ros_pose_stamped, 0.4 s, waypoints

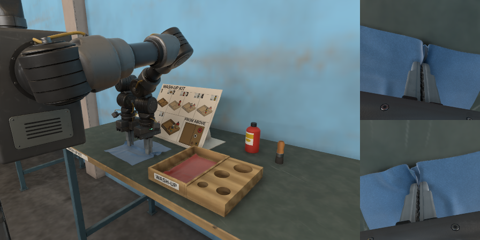R 454 17 15, 0 1 -100, -100 -6 0, 2. L 447 156 17, 0 0 -100, 100 6 0, 2. Base. Camera -55 -724 401, 66 70 -27, 72 -69 -2
right_pose: {position: {x: 0.4542, y: 0.0168, z: 0.0154}, orientation: {x: -0.728, y: 0.686, z: 0.002, w: 0.002}}
right_gripper: {position: 0.0025}
left_pose: {position: {x: 0.4468, y: 0.1556, z: 0.0169}, orientation: {x: 0.687, y: 0.727, z: -0.002, w: 0.001}}
left_gripper: {position: 0.0024}
base: {forward: 0.0000, left: 0.0000, turn_left: 0.000}

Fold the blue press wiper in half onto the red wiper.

right_pose: {position: {x: 0.4548, y: 0.0156, z: 0.0468}, orientation: {x: -0.727, y: 0.687, z: 0.000, w: 0.001}}
right_gripper: {position: 0.0030}
left_pose: {position: {x: 0.4469, y: 0.1554, z: 0.0510}, orientation: {x: 0.687, y: 0.727, z: -0.002, w: 0.000}}
left_gripper: {position: 0.0026}
